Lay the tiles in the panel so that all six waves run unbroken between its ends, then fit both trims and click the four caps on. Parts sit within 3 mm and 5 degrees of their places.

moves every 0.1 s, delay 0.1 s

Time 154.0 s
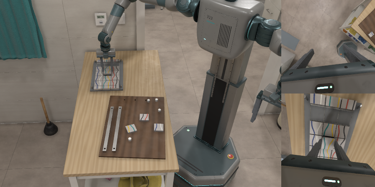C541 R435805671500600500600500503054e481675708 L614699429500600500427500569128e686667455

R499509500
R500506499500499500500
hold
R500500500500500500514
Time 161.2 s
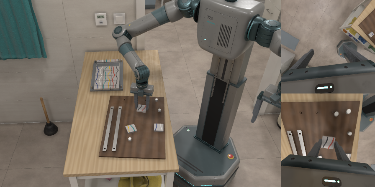C541 R495800569500600500596500473054e467716645 L614699428500600500427500569128e687667455

R470497578500547500500e504472577
R471497580501548500500e507466576
R472496580501548500500e510460573
R472497579501548500500e514458569
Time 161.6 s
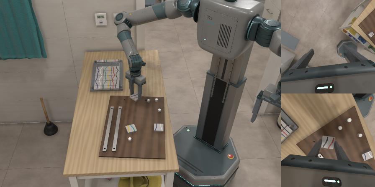C541 R487799592500600499572500431054e469708672 L614699429500600500427500569128e686667455

R472499578500548500500e516454562
R473500577500548500500
R474498577500548500500
R474496577501548500500
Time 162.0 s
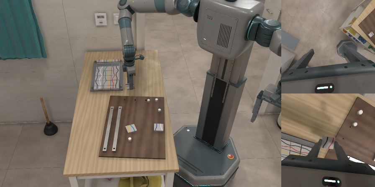C541 R476799622500600500516500401054e474692695 L614699429500600500427500569128e686667455

R473496578501548500500
R472498578501548500500
R471500578500547501500
R470500577500547501500
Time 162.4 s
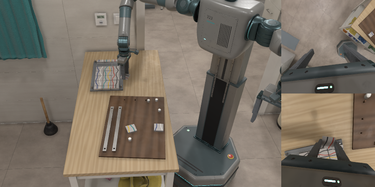C541 R467798648501600500460500408054e481674708 L614699429500600500427500569128e686667455

R470501576500548501500
R471501574501548500500
R472500573501547500500e509481508
R474498572501545500500e509486508
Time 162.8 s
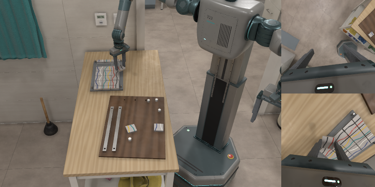C541 R457799674500600500417500445054e485662713 L614699429500600500427500569128e686667455

R478500564500540501500
R483504554500533501500
R489511536500523501500
R493514522501514501500
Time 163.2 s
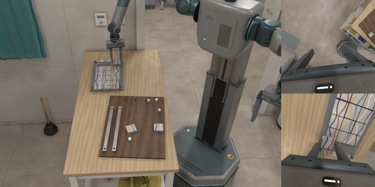C541 R450800695500600500401500487054e488658715 L614699429500600500427500569128e686667455

R496513509
R498508503
hold
R501500500500500500500
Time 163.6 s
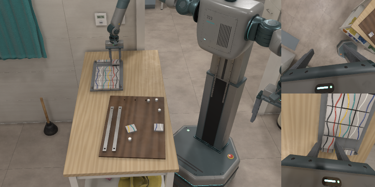C541 R448804699500600501400500496054e487662714 L613699429500600500427500569128e686667455

hold
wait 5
R502499500
hold
hold
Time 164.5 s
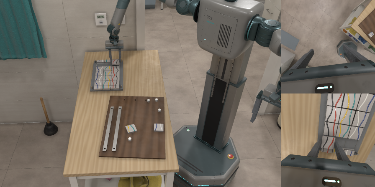C541 R448804699500600500400500496054e486662714 L614699429500600500427500569128e686667455

R501498500
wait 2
R501503500
R500507501
R501511502
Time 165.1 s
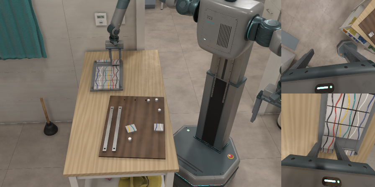C541 R448805698500600500400500496054e486662714 L614699429500600500427500569128e686667455

R501511502
R501509502
R501505501
hold
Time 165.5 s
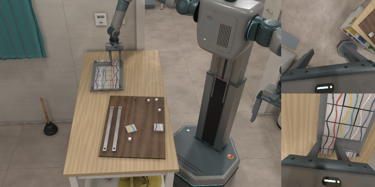C541 R448809699500600500400500496054e485665713 L614699429500600500427500569128e686667455

R501500500500501500515
R501500500499501500508
hold
R501499500500500500500
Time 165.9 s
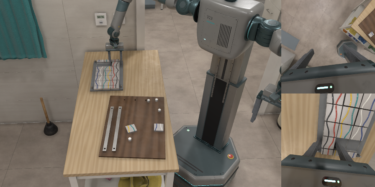C541 R448809699500600500400500497062e485666713 L614699429500600500427500569128e686667455

hold
hold
R501499501
hold
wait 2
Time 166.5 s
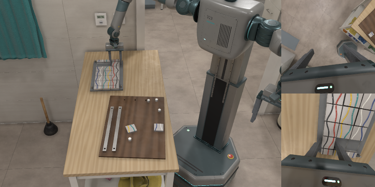C541 R448809699500600500400500497062e485666713 L614699429500600500427500569128e686667455

R501494500
R502487499
R503479495500497500500
R507475489500494500504
R513478474500486500500
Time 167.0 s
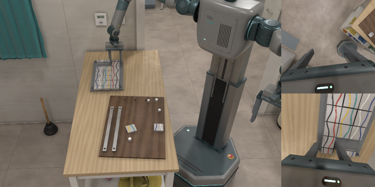C541 R449806698500600500400500496062e486663714 L614699429500600500427500569128e686667455

R521486457500477500500
R528493440499468500500
R532496430499463500500
R534497426499460500500
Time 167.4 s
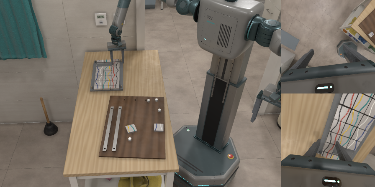C541 R454801686500600500404500473066e487660714 L614699429500600500427500569128e686667455

R534498426500460500500
R533498427500459500500
R533498427500459500500
R534498426499459500500
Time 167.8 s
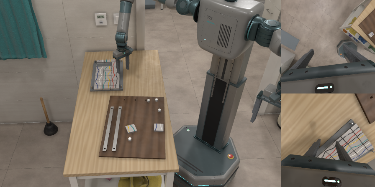C541 R465800661500600500427500432066e484667711 L614699429500600500427500569128e686667455

R536499426499459500500
R537499427500459500500e483551468
R538498427500459500500
R537498426500459500500
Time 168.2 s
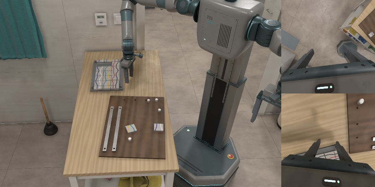C541 R475800638500600500462500407066e479682704 L614699429500600500427500569128e686667455

R537500425500460500500
R536501425500460500500e484555438
R535502425499460500500e486550430
R535502425499459500500
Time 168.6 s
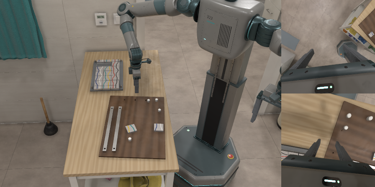C541 R489800609500600500516500401066e473701687 L614699428500600500427500569128e686667455

R537502424500459500500
R537501424500459500500
R536500424500459500500
R536500425500459500500e502520412
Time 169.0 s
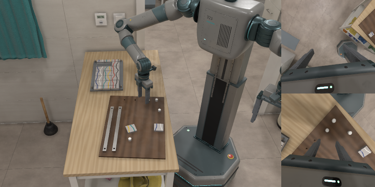C541 R500801583500600500560500420066e469716660 L614699428500600500427500569128e686667455

R537499426499459500500
R536499428499460500500
R535499432499462500500
R530500442500468500500
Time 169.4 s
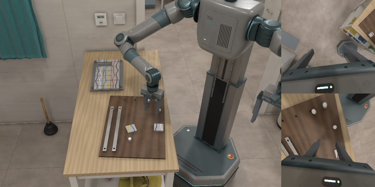C541 R512801557500600500591500458066e471723630 L614699428500600500427500569128e686667455

R523500453500474500500
R514502469499483500500
R507504483499491499500
R502504493
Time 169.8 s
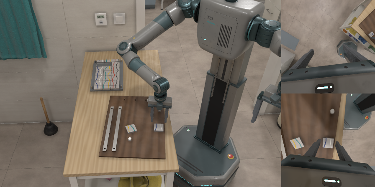C541 R521801539500600501600501491066e475723610 L614699428500600500427500569128e686667455

R500503499
hold
hold
hold
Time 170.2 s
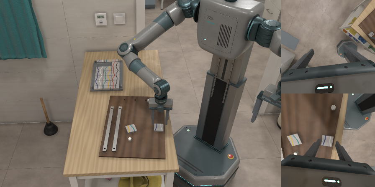C541 R521803537500600500600500493066e476724608 L614699428500600500427500569128e686667455

hold
hold
R499500501
hold
R499502500
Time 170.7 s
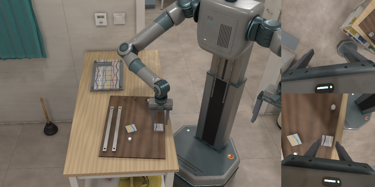C541 R521803537500600500600500493066e476724608 L614699428500600500427500569128e686667455

R500507498
R499512497
R499516498
R499516499
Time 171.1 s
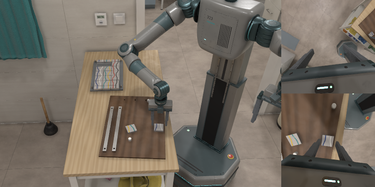C541 R521805536500600500600500493066e477725608 L614699428500600500427500569128e686667455

R501513501
R501509501
R500504501
hold
